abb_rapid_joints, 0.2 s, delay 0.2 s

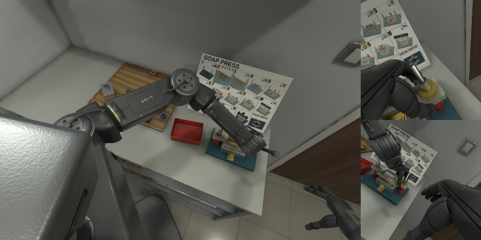R joints 63 55 -49 98 95 -67 -4, 542 -189 250, -10 26 -96, 72 68 12, 81, tips 13 -10 103, 18 89 104, 3 90 105, -11 90 102, -24 88 86. L joints 89 15 -113 79 50 -67 127, 637 43 98, 19 -24 -95, -77 -64 0, 42, tips 12 -12 105, 20 -66 105, 5 -66 105, -8 -36 47, -18 -34 43. Torso joints 791. Base. Camera 187 -57 753, 29 47 -83, 88 -47 4
T_ROB_R: MoveAbsJ [62.5,54.6,-49.2,98.2,95.2,-67.1,-4.4], vmax, fine, tool0;
T_ROB_R: g_MoveTo 80.6;
T_ROB_R: Set_thumb [12.6,-10.3,103.3];
T_ROB_R: Set_index [17.7,89.0,104.3];
T_ROB_R: Set_middle [3.3,89.5,105.3];
T_ROB_R: Set_ring [-10.5,89.9,102.2];
T_ROB_R: Set_little [-23.6,87.9,85.7];
T_ROB_L: MoveAbsJ [89.2,14.6,-112.8,79.1,49.7,-67.4,127.5], vmax, fine, tool0;
T_ROB_L: g_MoveTo 42.0;
T_ROB_L: Set_thumb [12.3,-11.9,104.5];
T_ROB_L: Set_index [19.8,-66.5,105.2];
T_ROB_L: Set_middle [5.4,-66.4,105.3];
T_ROB_L: Set_ring [-8.2,-35.6,47.1];
T_ROB_L: Set_little [-18.3,-34.1,43.0];
Set_torso [790.9];
Set_base [0.0,0.0,0.0];

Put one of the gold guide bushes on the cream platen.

T_ROB_R: Set_thumb [12.5,-10.3,103.3];
T_ROB_L: MoveAbsJ [90.2,15.0,-112.2,80.0,50.5,-68.3,126.9], vmax, fine, tool0;
T_ROB_L: g_MoveTo 54.6;
T_ROB_L: Set_thumb [13.1,-4.4,104.5];
T_ROB_L: Set_index [19.7,-73.0,105.1];
T_ROB_L: Set_middle [5.4,-72.8,105.3];
T_ROB_L: Set_ring [-8.2,-34.1,49.0];
T_ROB_L: Set_little [-18.0,-33.8,45.0];
Set_base [0.1,-0.2,0.0];
